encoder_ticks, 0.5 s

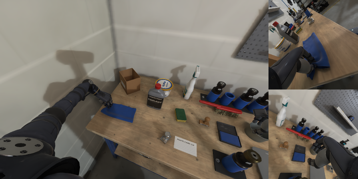R joints 84 79 -91 122 -140 66 -106, 524 -374 262, 16 -5 -99, 94 -31 17, 35, tips 15 22 124, 21 72 125, 4 72 125, -13 73 122, -27 74 109. L joints 34 43 -25 49 91 -86 -102, 510 409 25, 1 -7 -100, -11 99 -7, 0, tips 11 -41 124, 18 -55 126, 3 -57 126, -13 -49 122, -27 -51 109. Torso joints 879. Camera 126 31 694, 66 27 -70, 37 -93 0
3000,2944,1008,3439,457,2796,845,35,15,22,124,21,72,125,4,72,125,-13,73,122,-27,74,109,2433,2542,1765,2608,3081,1071,883,0,11,-41,124,18,-55,126,3,-57,126,-13,-49,122,-27,-51,109,879

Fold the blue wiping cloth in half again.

3000,2942,1008,3438,457,2797,846,35,15,22,124,22,72,126,4,72,125,-12,72,122,-27,75,109,2405,2565,1775,2837,3077,1069,1086,0,19,-70,109,20,-37,118,4,-48,121,-13,-49,122,-27,-51,109,879
